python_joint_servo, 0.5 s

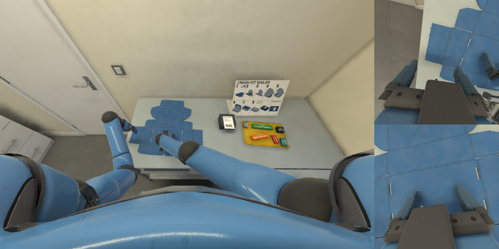R joints -47 44 10 -44 -39 83, 554 153 21, 57 -4 -82, -6 -100 0, 94. L joints 26 15 90 4 -96 -25, 517 410 141, 17 0 -99, 0 -100 0, 94. Torso joints 844. Base. Head 0 58. Camera 99 0 906, 53 0 -85, 0 -100 0
right.servo_j([-0.826, 0.761, 0.180, -0.774, -0.686, 1.440])
right.gripper.move(0.094)
left.servo_j([0.451, 0.254, 1.573, 0.072, -1.672, -0.440])
left.gripper.move(0.094)
torso.move(0.844)
base.move(0.000, 0.000, 0.000)
head.move(0.000, 1.013)

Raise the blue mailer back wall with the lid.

right.servo_j([-0.819, 0.548, 0.590, -0.635, -0.827, 1.240])
left.servo_j([0.408, 0.254, 1.567, 0.078, -1.662, -0.395])
left.gripper.move(0.090)
torso.move(0.845)
